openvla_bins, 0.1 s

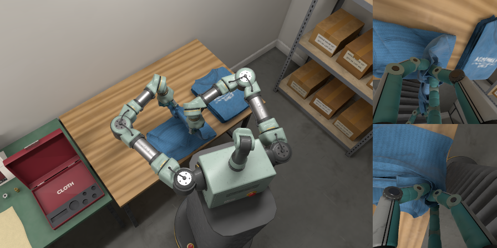R 59 20 1670, 14 39 91, 40 82 -41, 14, tips 0 -17 143, -9 -5 140, -16 8 143. L -88 -116 1713, 20 33 92, 11 -94 32, 12, tips 0 -5 144, 15 -10 143, -15 -11 144. Base. Camera 2445, 2 -50 -87

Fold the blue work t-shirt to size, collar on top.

122 135 131 129 129 128 32 128 128 128 128 128 128 128 128 128 121 136 131 129 129 127 35 128 128 128 128 128 128 128 128 128 128 128 128
